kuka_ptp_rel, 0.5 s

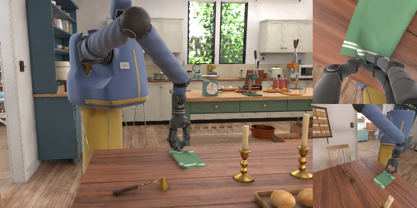R joints 102 22 -127 122 -56 -8 -65, 562 -59 22, 1 0 -100, -35 -94 -1, 4, tips 0 -15 176, 15 12 177, -15 11 178. Torso joints 680. Camera 1307 -1169 464, -62 77 -16, 78 63 0

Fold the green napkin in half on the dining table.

PTP_REL {A1 0.01, A2 0.24, A3 -0.06, A4 0.12, A5 -0.01, A6 -0.07, A7 -0.15}
GRIP(0.0)
SET_thumb({thumb_x 0.0, thumb_y 5.0, thumb_z -0.1})
SET_index({index_x 0.0, index_y -4.8, index_z -0.3})
SET_middle({middle_x 0.0, middle_y -5.9, middle_z 0.0})
